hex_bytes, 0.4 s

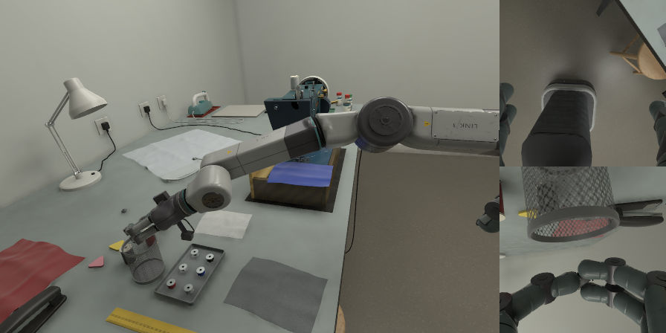R -322 392 518, -90 42 4, -10 -12 -99, 0, tips 0 -11 129, 12 4 130, -12 5 131. L 244 184 145, 0 100 0, -39 0 92, 126, tips 0 75 145, 12 -74 147, -12 -74 147. Camera 1290, -5 44 90, 99 11 0

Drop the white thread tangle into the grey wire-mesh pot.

81B7FF7E9801800800FFF800800800800800800800800800806802803800800801000800800800800800800800800800
